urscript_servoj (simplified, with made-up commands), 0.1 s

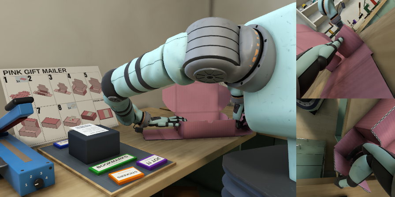R joints 100 52 -105 107 -132 92 157, 465 -229 843, -5 -83 -56, 32 52 -79, 19, tips 14 18 90, 14 61 91, 5 37 62. L joints 75 42 -90 55 -26 71 48, 553 92 793, -5 -52 -85, 7 85 -52, 27, tips 48 -87 63, 23 -123 78, -1 -128 83. Torso joints 204. Base. Camera -319 511 1118, 92 -34 -17, -34 -94 1
right: servoj([1.7425, 0.9116, -1.8304, 1.8728, -2.2954, 1.6113, 2.7362])
right: rq_move(196)
right: set_thumb([0.014, 0.018, 0.090])
right: set_index([0.014, 0.061, 0.091])
right: set_middle([0.005, 0.037, 0.062])
left: servoj([1.3040, 0.7387, -1.5676, 0.9570, -0.4473, 1.2329, 0.8343])
left: rq_move(171)
left: set_thumb([0.048, -0.087, 0.063])
left: set_index([0.023, -0.123, 0.078])
left: set_middle([-0.001, -0.128, 0.083])
set_torso([0.204])
set_base([0.000, 0.000, 0.0000])

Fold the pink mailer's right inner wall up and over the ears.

right: servoj([1.7162, 0.9593, -1.7839, 1.8956, -2.2776, 1.5553, 2.7432])
right: rq_move(199)
right: set_thumb([0.014, 0.018, 0.089])
left: servoj([1.3028, 0.7338, -1.5736, 0.9553, -0.4528, 1.2220, 0.8366])
left: rq_move(181)
left: set_thumb([0.045, -0.088, 0.063])
left: set_index([0.024, -0.119, 0.083])
left: set_middle([0.001, -0.128, 0.086])
set_base([0.000, 0.000, 0.0002])
